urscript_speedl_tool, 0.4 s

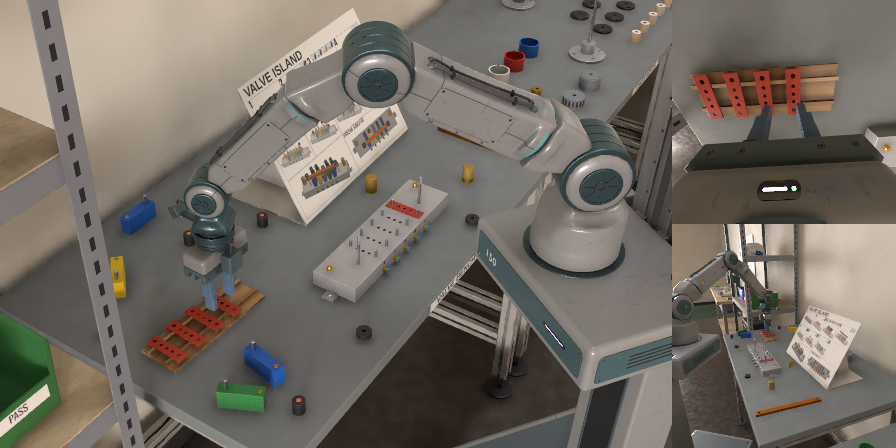R -199 1093 1200, 0 100 0, 58 0 82, 36. Base. Camera 1148, 0 62 79, 100 0 0

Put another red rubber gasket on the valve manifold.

speedl(in_tool([0.021, 0.031, 0.009, 0.00, 0.00, 0.03]), a=5)
rq_move(172)
set_base([0.000, 0.000, 0.000])
